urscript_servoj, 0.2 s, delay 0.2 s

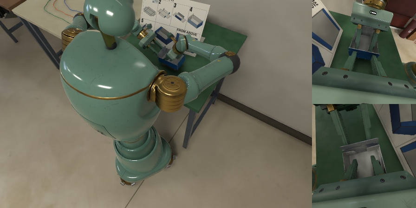R joints 85 24 -104 95 -100 47 -36, 452 32 46, 0 57 -82, 100 0 0, 40. L joints 66 50 -85 98 140 -45 116, 449 87 72, 0 -86 -50, -100 0 0, 44. Torso joints 351. Base. Camera -255 -436 942, 38 33 -86, 57 -82 -6
servoj([1.4903, 0.4138, -1.8151, 1.6526, -1.7501, 0.8131, -0.6316]) # right
rq_move(163) # right
servoj([1.1512, 0.8706, -1.4818, 1.7150, 2.4412, -0.7937, 2.0205]) # left
rq_move(153) # left
set_torso([0.351])
set_base([0.000, 0.000, 0.0000])

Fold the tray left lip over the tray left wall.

servoj([1.4778, 0.4024, -1.8251, 1.6364, -1.7584, 0.8079, -0.6313]) # right
servoj([1.1551, 0.8559, -1.4850, 1.7123, 2.4354, -0.7879, 2.0283]) # left
set_base([0.000, 0.000, -0.0001])
